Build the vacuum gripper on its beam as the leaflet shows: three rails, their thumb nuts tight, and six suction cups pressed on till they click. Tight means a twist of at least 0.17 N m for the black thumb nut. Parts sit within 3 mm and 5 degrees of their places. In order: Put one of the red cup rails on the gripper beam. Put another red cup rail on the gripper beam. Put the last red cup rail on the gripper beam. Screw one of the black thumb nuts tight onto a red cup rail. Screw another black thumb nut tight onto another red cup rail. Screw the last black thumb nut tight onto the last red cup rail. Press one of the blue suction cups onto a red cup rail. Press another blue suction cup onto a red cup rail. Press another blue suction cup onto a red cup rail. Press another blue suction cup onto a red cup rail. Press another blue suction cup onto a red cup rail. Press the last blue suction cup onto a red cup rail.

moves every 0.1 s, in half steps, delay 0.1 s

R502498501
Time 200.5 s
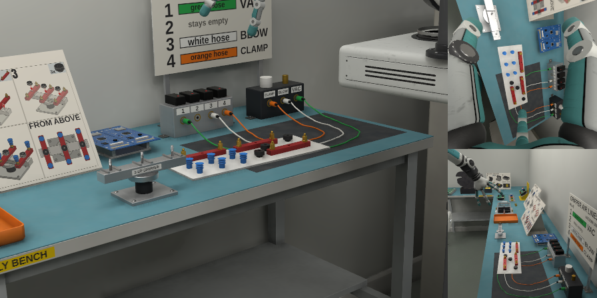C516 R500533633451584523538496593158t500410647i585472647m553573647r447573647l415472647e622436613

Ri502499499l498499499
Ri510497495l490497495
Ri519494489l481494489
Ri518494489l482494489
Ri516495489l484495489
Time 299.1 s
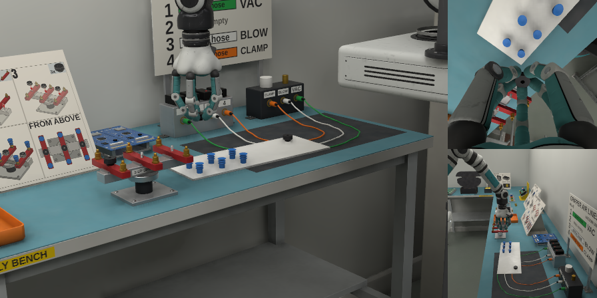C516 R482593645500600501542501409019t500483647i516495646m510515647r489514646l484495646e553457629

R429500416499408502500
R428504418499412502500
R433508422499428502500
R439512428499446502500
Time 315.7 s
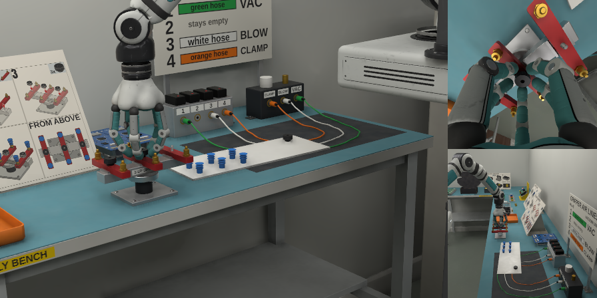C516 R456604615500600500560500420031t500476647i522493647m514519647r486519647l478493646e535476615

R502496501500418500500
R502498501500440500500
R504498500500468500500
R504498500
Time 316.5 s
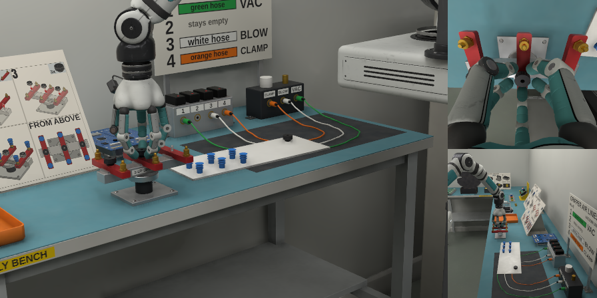C516 R456604615500600500597500474031t500476647i522493647m514519647r486519647l478493646e535476615

R503498499500526500500t500505500m496496500r503496500
R503498499500538500500t500505500i495502500m496495500r504495500l504501500
R504498500500552500500t500505500i500501500m499499500r504495500l505501501
R504498500500568500500t500500499m499499499r501499499l505501500
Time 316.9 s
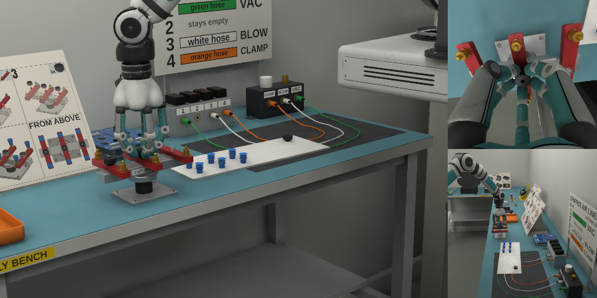C516 R456604615500600500588500452022t500481647i518493647m512515648r489515648l482494647e535476615

R503498499500584500500t500502499i498501499m497497499r502497499l501500500
R504500501500596500500t500507497i491503496m494493496r505493496l505502496
R504498501500600500500t500511495i486504493m491489493r508489493l510504493
R504498500500602500500t500513494i484505492m489486491r510486491l514505492
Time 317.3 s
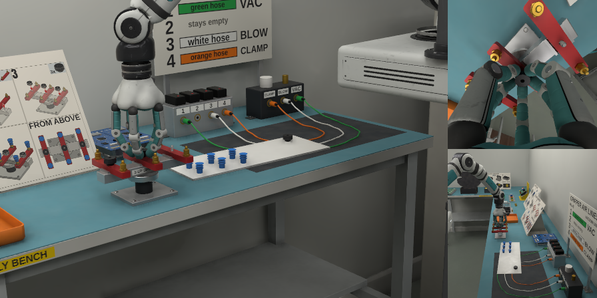C516 R456604616500600500539500408020t500481647i518494647m511515648r490514648l483495647e535476615

R503498499500602500500i486505492l514504492
R503498499500602500500t500512494
R503498499500602500500
R504498500500602500500
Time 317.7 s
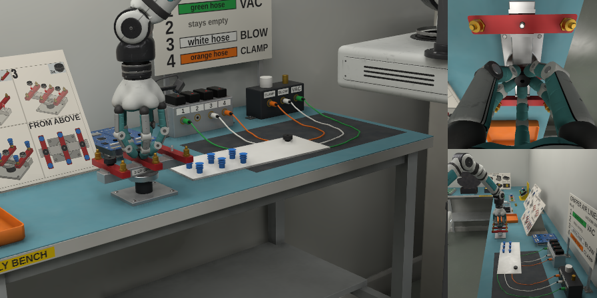C516 R456604616500600500462500407019t500482647i517494647m511514647r490514647l483495646e535476615

R504498500500602500500
R503498499500602500500
R503498499500602500500
R503498499500602500500i486504493m490488492l514503493
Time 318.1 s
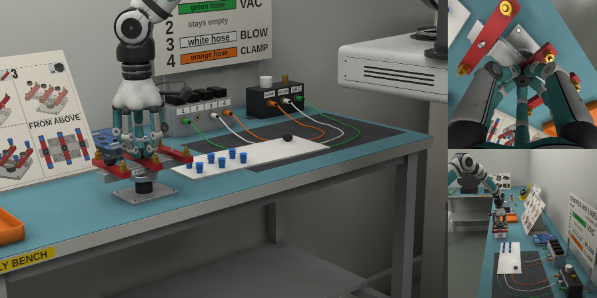C516 R456604616500600500408500461019t500482647i517494647m511514647r489514647l483495646e535476615

R503498499500600500500
R503498499500600500500
R503498499500602500500
R503498499499602502500
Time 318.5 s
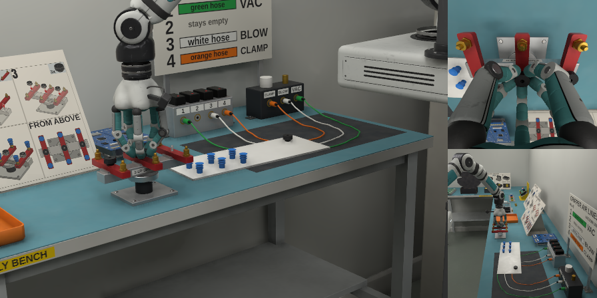C516 R456604616500600500407500537019t500482647i517494647m510514647r489514647l483494647e535476615

R503498499499602502500
R503498499500602500500
R503498499500602500500
R503498499499602502500
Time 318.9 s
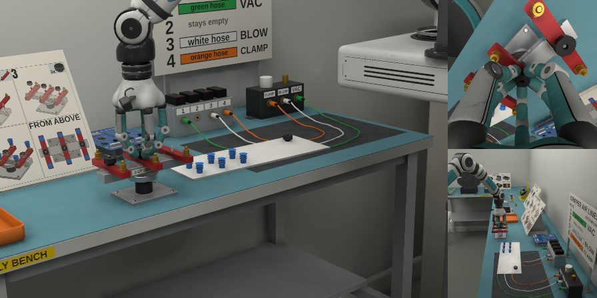C516 R456604616500600500460500592019t500482647i517494647m510514647r489514647l483495647e535476615

R503498499499602502500i486503493r511488491
R503498499500602500500
R503498499500602500500
R503498499500602500500
